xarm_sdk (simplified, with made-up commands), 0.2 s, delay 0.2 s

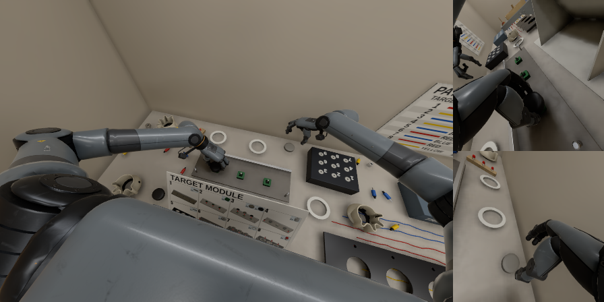R 658 -169 103, 0 0 -100, 62 78 0, 70, tips 16 3 124, 27 90 124, 6 90 125, -13 40 67. L 417 164 53, 0 0 -100, -3 100 0, 45, tips 17 -13 124, 26 -76 124, 6 -73 124, -13 -42 57. Base. Head 17 57. Camera 117 20 690, 52 16 -84, 29 -96 0
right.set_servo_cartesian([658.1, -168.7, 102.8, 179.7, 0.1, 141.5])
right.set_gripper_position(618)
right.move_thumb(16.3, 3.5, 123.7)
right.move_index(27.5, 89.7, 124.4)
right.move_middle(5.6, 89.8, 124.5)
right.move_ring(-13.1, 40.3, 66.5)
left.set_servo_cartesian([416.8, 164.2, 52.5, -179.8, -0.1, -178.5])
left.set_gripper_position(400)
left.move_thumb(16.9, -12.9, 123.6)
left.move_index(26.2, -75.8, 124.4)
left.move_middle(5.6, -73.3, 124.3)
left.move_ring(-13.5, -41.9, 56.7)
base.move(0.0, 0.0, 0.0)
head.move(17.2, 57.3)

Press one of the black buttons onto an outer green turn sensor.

right.set_servo_cartesian([658.1, -168.6, 102.9, 179.7, 0.1, 141.5])
right.set_gripper_position(620)
right.move_thumb(16.4, 3.3, 123.6)
right.move_index(27.7, 89.9, 124.4)
right.move_middle(5.6, 90.0, 124.5)
right.move_ring(-13.2, 40.3, 66.6)
left.set_servo_cartesian([417.9, 164.5, 47.2, -179.9, -0.1, -178.5])
left.set_gripper_position(272)
left.move_thumb(18.9, -45.9, 116.6)
left.move_index(25.2, -58.0, 120.4)
left.move_middle(5.6, -57.8, 119.3)
left.move_ring(-13.5, -42.9, 56.7)
